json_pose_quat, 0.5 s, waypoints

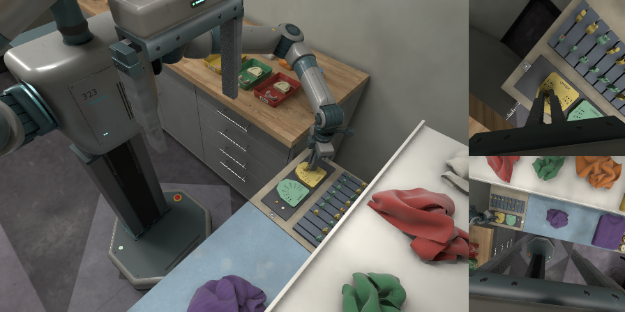R 520 -55 650, 0 0 -100, 0 -100 0, 128. L 545 457 39, 0 0 -100, 72 -69 0, 14. Base. Camera 750 -243 914, -41 48 -77, 76 65 0
{"right": {"position": [0.520, -0.055, 0.650], "rotation": [0.001, 1.000, 0.000, -0.001], "gripper": 0.128}, "left": {"position": [0.545, 0.457, 0.039], "rotation": [0.002, -0.920, -0.391, 0.000], "gripper": 0.014}, "base": [0.000, 0.000, 0.000]}

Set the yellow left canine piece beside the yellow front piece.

{"right": {"rotation": [0.000, 1.000, 0.000, -0.001]}, "left": {"position": [0.546, 0.457, 0.036], "rotation": [0.001, -0.920, -0.391, 0.002], "gripper": 0.029}}
